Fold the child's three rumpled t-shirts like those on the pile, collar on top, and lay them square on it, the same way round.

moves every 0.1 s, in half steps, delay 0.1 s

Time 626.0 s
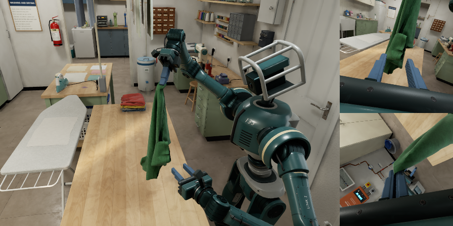C527 R495580464477576439528565571003e530588550 L512644421450504586586500550040e609666357

R492500501504482513500 L500488512500494500500
R491498503504480513500 L498490514500494500500
R491498503504480513500 L500490514500496500500e499486494
R492500501504482515500 L500490514500496500500
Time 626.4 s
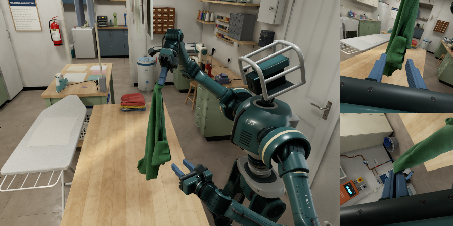C527 R494580464478575438513565575003e530589549 L511642423447504585585500553040e609664356

R492502501504482515500 L498490514500496500500
R493502503504482513500e500498502 L498492516500496500500
R491500503506482513500 L497490518500494500500
R491498503504482515500 L497490518500492500500
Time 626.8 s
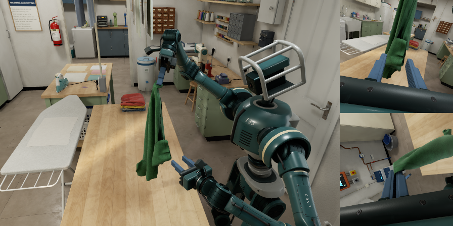C527 R492581464479575437496564577003e529590549 L511640426444504583583500556040e608662355

R492500501503482517500 L498490516500492500500
R491500503503484517500 L498490516500492500500
R492500501502484514500 L498490516500492500500
R492500501502482514500 L499490516500492500500
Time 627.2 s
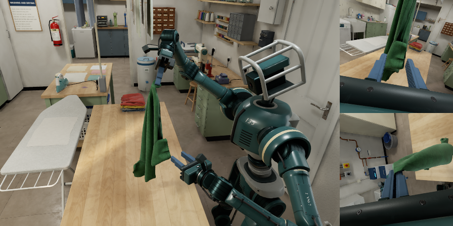C527 R490581465478574437479560577003e529590549 L510638430440504580580500561040e608658354

R490502500503482517500 L499492516500494500500
R492500501503484517500 L499492518500492500500
R492500501502484514500 L499492518500492500500
R492498501502484514500 L499490518500492500500
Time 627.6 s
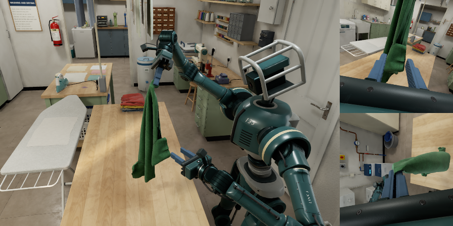C527 R488581465478573435463555575003e528591549 L510636434435504576576500565040e606654352

R492500501504484515500 L497492520500492500500
R492500501503482517500 L497492522500492500500e485472496
R490500500503482517500 L498492524500494500500
R490500502504482515500 L500490524500494500500e479498503
